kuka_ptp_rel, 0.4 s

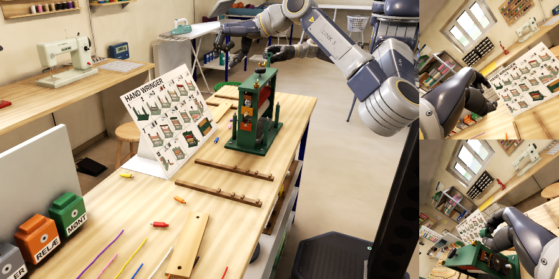R joints 88 37 -81 100 108 -47 20, 498 -181 277, 14 98 -11, 99 -14 1, 16, tips 14 31 124, 22 63 125, 6 59 126, -10 43 56, -22 41 51. L joints 87 77 -59 115 67 -65 22, 490 362 386, 42 0 -91, -91 0 -42, 21, tips 15 -22 124, 15 -72 125, 7 -44 74, -10 -41 65, -22 -39 59. Torso joints 680. Base. Camera 157 1184 600, 37 -80 -47, -91 -42 0

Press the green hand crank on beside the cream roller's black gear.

R: PTP_REL {A1 3.18, A2 -6.91, A3 -3.09, A4 -10.25, A5 0.28, A6 -7.81, A7 -16.84}
R: GRIP(0.5)
L: GRIP(21.0)
